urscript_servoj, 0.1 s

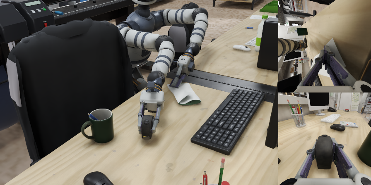R joints 116 -4 -78 78 -49 9 -47, 538 -667 58, 39 -87 -31, -91 -41 0, 31. L joints 128 -4 61 83 19 -7 -4, 420 -265 18, 6 -89 -45, -3 45 -89, 0. Torso joints 359. Camera 982 -1301 594, -53 71 -46, 81 58 -4
servoj([2.0307, -0.0779, -1.3533, 1.3536, -0.8496, 0.1617, -0.8198]) # right
rq_move(188) # right
servoj([2.2362, -0.0727, 1.0654, 1.4400, 0.3394, -0.1186, -0.0770]) # left
rq_move(255) # left
set_torso([0.359])

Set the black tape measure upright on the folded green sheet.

servoj([2.1094, -0.1451, -1.3913, 1.4714, -0.8727, 0.2584, -0.8632]) # right
rq_move(255) # right
servoj([2.2330, -0.0755, 1.0592, 1.4381, 0.3424, -0.1227, -0.0722]) # left
